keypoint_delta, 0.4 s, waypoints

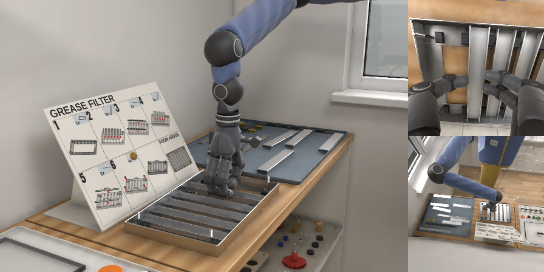R 54 462 1089, -1 100 0, -47 0 -88, 26, tips 0 -24 159, 15 24 160, -15 24 160. Base. Camera 488, 0 28 96, 100 1 0

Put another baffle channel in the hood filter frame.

R500510500493500487507500513t500514492i500489495m500489495
